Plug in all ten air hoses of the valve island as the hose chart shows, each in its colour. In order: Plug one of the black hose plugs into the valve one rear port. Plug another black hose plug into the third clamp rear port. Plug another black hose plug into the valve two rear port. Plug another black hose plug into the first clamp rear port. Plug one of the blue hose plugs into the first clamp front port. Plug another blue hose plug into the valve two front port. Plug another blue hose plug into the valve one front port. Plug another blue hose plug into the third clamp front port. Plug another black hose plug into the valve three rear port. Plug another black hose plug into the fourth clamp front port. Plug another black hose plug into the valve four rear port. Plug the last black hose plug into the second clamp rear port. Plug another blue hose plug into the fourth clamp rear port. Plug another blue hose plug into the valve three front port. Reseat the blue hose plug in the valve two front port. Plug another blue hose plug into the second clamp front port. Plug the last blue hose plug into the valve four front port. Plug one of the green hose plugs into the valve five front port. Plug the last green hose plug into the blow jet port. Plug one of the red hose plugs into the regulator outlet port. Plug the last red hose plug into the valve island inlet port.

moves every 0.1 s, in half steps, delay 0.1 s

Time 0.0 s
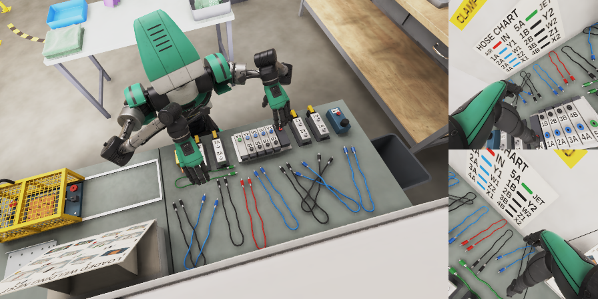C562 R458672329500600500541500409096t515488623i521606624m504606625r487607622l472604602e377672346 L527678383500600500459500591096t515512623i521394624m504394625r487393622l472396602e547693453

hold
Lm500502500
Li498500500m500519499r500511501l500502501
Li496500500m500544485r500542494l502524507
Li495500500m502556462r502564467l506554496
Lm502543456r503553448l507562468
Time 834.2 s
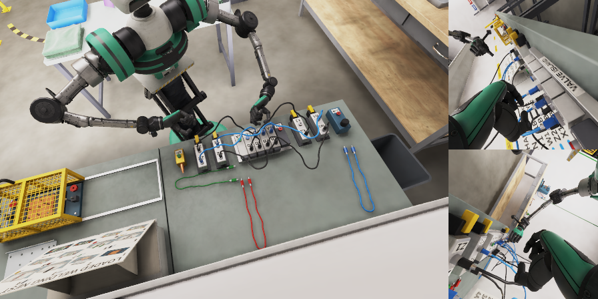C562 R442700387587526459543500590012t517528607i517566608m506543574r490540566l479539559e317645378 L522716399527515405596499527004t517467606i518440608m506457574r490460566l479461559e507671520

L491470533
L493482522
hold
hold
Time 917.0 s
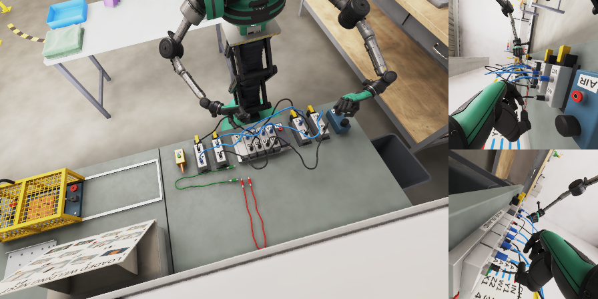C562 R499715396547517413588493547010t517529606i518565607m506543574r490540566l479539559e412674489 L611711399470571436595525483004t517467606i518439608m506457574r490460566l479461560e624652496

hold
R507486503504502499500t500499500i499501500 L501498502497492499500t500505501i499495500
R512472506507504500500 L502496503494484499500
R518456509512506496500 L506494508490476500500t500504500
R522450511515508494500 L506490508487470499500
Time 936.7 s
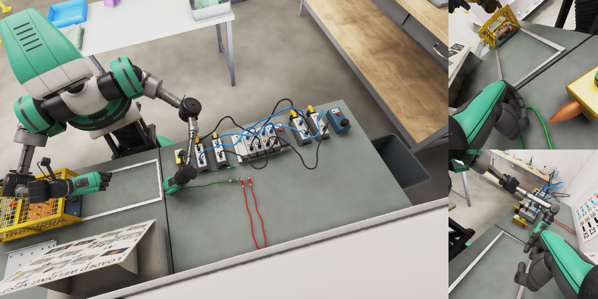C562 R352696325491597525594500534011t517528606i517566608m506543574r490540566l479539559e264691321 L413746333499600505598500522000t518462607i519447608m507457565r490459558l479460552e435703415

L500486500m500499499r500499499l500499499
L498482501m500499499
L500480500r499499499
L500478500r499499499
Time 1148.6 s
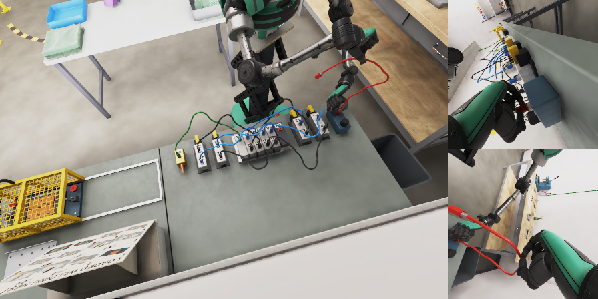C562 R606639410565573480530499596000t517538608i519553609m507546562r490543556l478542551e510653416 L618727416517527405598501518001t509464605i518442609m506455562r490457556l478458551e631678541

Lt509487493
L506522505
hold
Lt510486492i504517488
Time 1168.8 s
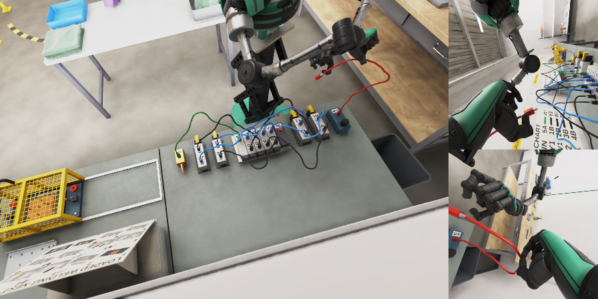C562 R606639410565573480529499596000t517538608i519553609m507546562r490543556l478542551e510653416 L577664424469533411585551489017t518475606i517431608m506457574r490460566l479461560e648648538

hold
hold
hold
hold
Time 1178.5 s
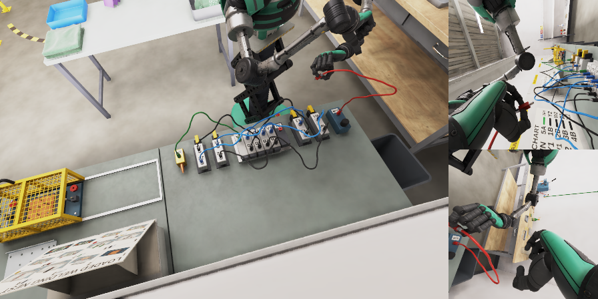C562 R597626412565573480529499596022t517521607i517572608m506544574r490540566l479539559e507648414 L576666417467533412585551487001t518465605i518443608m507456563r490457556l478459551e646649531

hold
hold
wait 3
Li503515490l500499500
hold
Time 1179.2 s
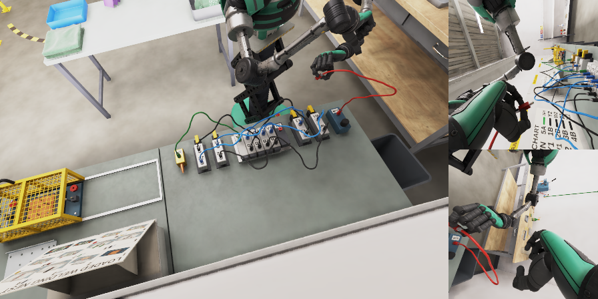C562 R597626412565573480529499596022t517521607i517572608m506544574r490540566l479539559e507648414 L576666417467533412585551487001t518465605i518443608m507456563r490457556l478459551e646649531

hold
hold
hold
hold
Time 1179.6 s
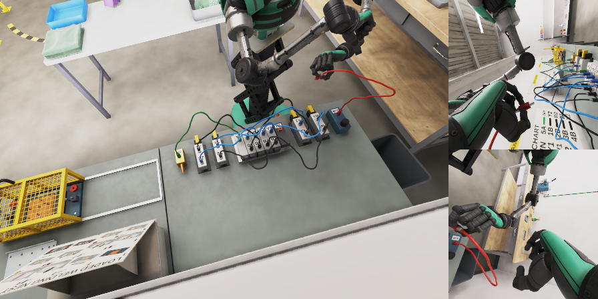C562 R597626412565573480529499596022t517521607i517572608m506544574r490540566l479539559e507648414 L576666417467533412585551487001t518465605i519443607m507456563r490457556l478458551e646649531

hold
hold
hold
hold
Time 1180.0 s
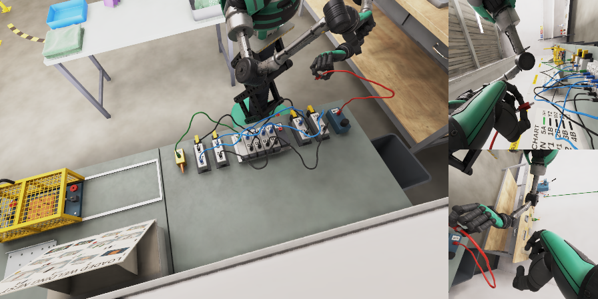C562 R597626412565573480529499596022t517521607i517572608m506544574r490540566l479539559e507648414 L576666417467533412585551487001t517465605i519443608m507456563r490457556l478458551e646649531

hold
hold
hold
hold
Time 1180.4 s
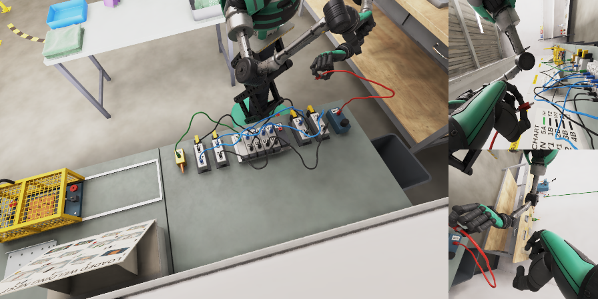C562 R597626412565573480529499596022t517521607i517572608m506544574r490540566l479539559e507648414 L576666417467533412585551487001t517465605i519443608m507456563r490457556l478458551e646649531

hold
hold
hold
hold
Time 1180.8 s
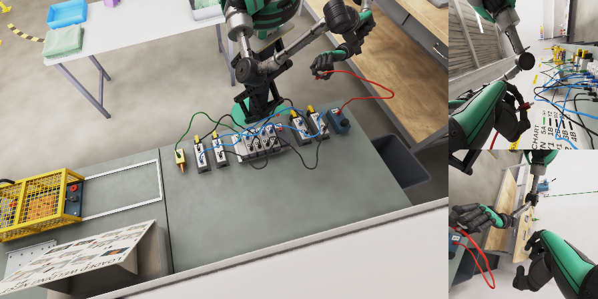C562 R597626412565573480529499596022t517521607i517572608m506544574r490540566l479539559e507648414 L576666417467533412585551487001t517465605i519443608m507456563r490457556l478458551e646649531

hold
hold
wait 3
Lt502487493
hold
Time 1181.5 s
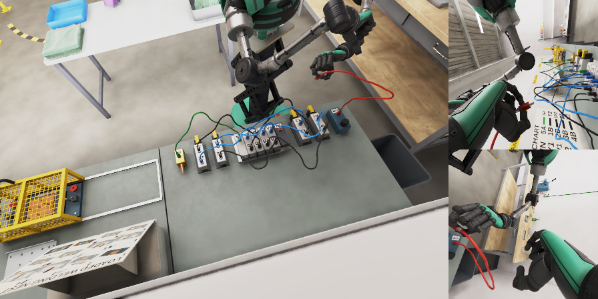C562 R597626412565573480529499596022t517521607i517572608m506544574r490540566l479539559e507648414 L576666417467533412585551487001t517465605i519443607m507456563r490457556l478458551e646649531

hold
hold
hold
hold
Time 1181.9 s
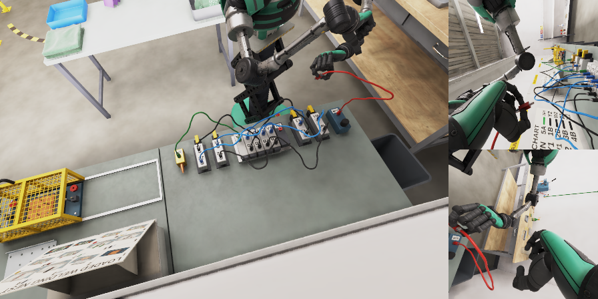C562 R597626412565573480529499596022t517521607i517572608m506544574r490540566l479539559e507648414 L576666417467533412585551487001t518465605i519443607m507456563r490457556l478458551e646649531

hold
hold
hold
hold
hold
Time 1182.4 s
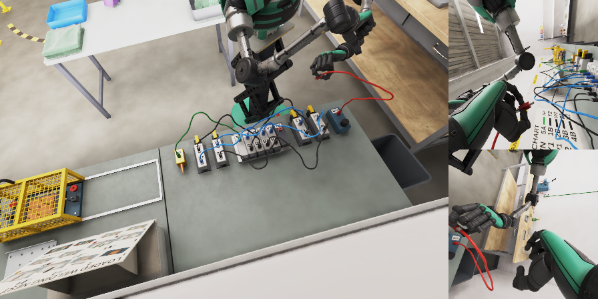C562 R597626412565573480529499596022t517521607i517572608m506544574r490540566l479539559e507648414 L576666417467533412585551487001t518465605i519443607m507456563r490457556l478458551e646649531

hold
hold
hold
hold
Lt503487494
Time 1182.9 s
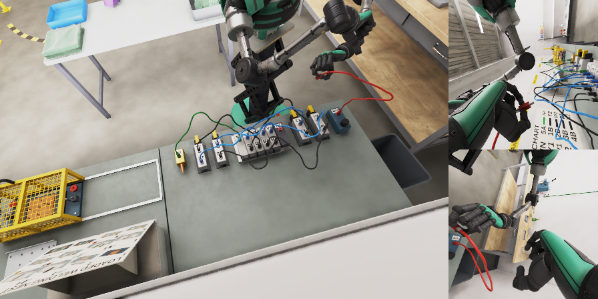C562 R597626412565573480529499596022t517521607i517572608m506544574r490540566l479539559e507648414 L576666417467533412585551487001t518465605i519443607m507456563r490457556l478458551e646649531

hold
hold
hold
hold
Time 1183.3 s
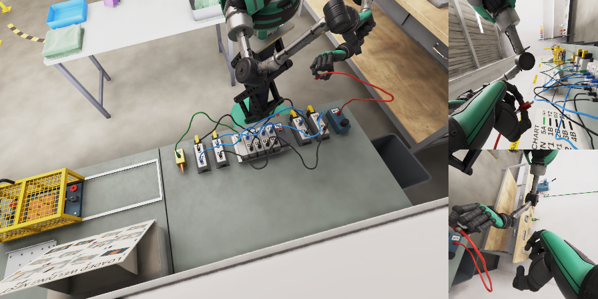C562 R597626412565573480529499596022t517521607i517572608m506544574r490540566l479539559e507648414 L576666417467533412585551487002t519466606i520443607m507456563r490457556l478458551e646649531

hold
hold
hold
hold
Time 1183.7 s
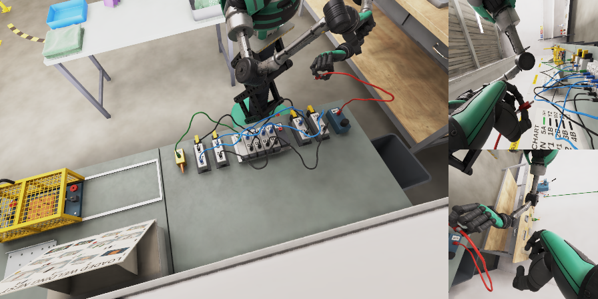C562 R597626412565573480529499596022t517521607i517572608m506544574r490540566l479539559e507648414 L576666417467533412585551487002t519466606i520443607m507456563r490457556l478458551e646649531

hold
hold
hold
hold
hold
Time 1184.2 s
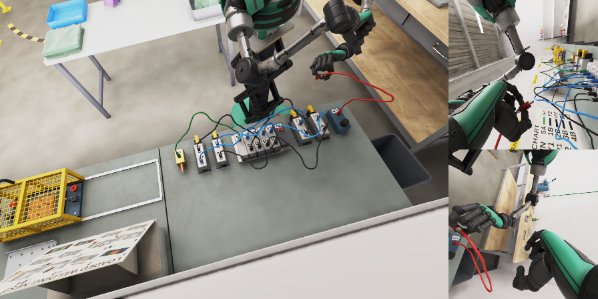C562 R597626412565573480529499596022t517521607i517572608m506544574r490540566l479539559e507648414 L576666417467533412585551487002t520466606i520443607m507456563r490457556l478458551e646649531

hold
hold
hold
hold
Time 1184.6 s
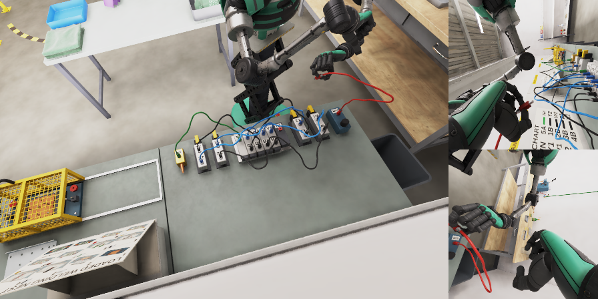C562 R597626412565573480529499596022t517521607i517572608m506544574r490540566l479539559e507648414 L576666417467533412585551487002t520466606i520443607m507456563r490457556l478458551e646649531

Lt500486492
hold
hold
hold
hold
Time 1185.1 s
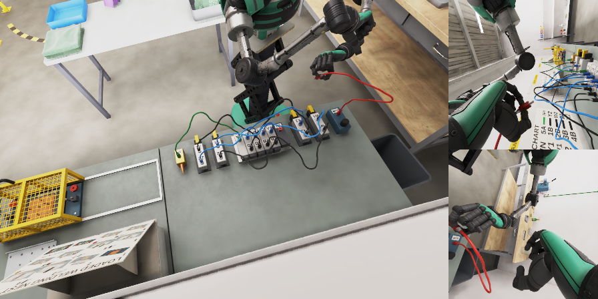C562 R597626412565573480529499596022t517521607i517572608m506544574r490540566l479539559e507648414 L576666417467533412585551487002t519466606i520443607m507456563r490457556l478458551e646649531

hold
hold
hold
hold
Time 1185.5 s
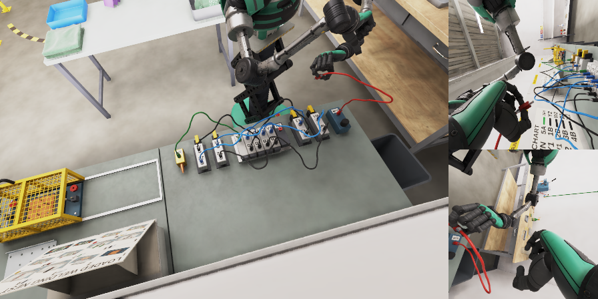C562 R597626412565573480529499596022t517521607i517572608m506544574r490540566l479539559e507648414 L576666417467533412585551487002t519466606i520443607m507456563r490457556l478458551e646649531

hold
hold
hold
hold
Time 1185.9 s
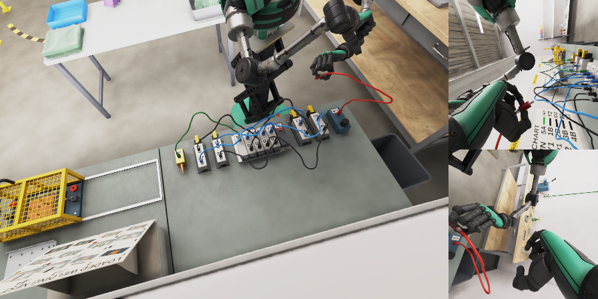C562 R597626412565573480529499596022t517521607i517572608m506544574r490540566l479539559e507648414 L576666417467533412585551487002t519466606i520443607m507456563r490457556l478458551e646649531

hold
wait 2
R481498504 L492506503499500496500
R461498507501502497500 L482512505497498492500
R436500510498504494500 L470520509495496489500
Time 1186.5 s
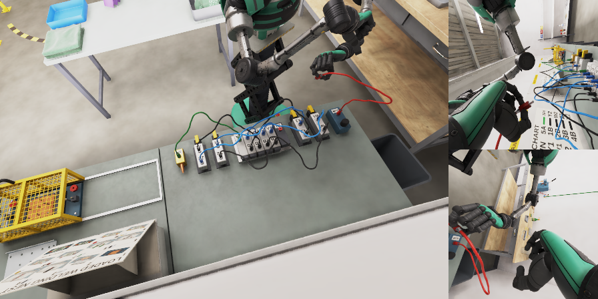C562 R595626413565574480530499596022t517521607i517572608m506544574r490540566l479539559e504649414 L576667417468533411586549487002t519466606i520443607m507456563r490457556l478458551e646649531

R423502512498504494500 L462526509494496487500
R415502515500504493500 L461532507495496486500
R417504514500504493500 L463532503495496486500
R417506514500504493500 L465534502494494487500
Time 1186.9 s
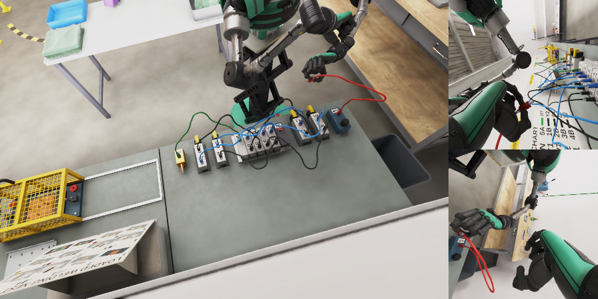C562 R580627415568570478533499594022t517521607i517572608m506544574r490540566l479539559e489655416 L569672418473533409590541488002t519466606i520443607m507456563r490457556l478458551e644652530

R418506511498504494500 L464534501494494487500
R418506511498504494500 L466534500494496487500
R416506509500504493500 L466534500494496485500
R415508508500504493500 L464536498495496486500
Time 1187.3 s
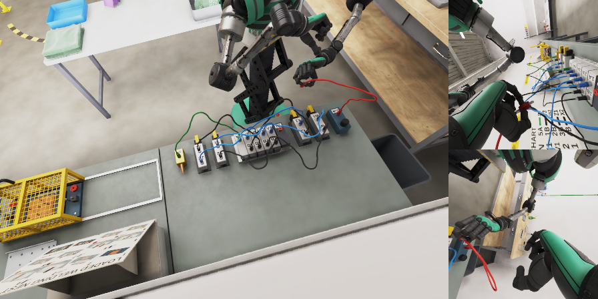C562 R564628417571566474536498593022t517521607i517572608m506544574r490540566l479539559e474660422 L562679418479531407594532490002t519466606i520443607m507456563r490457556l478458551e641657528

R417510504500506490500 L466536497494494487500
R418514498499508488500 L468536496494494487500
R422522493498508487500 L469538494494496487500
R429536489498508487500 L469536494495496486500
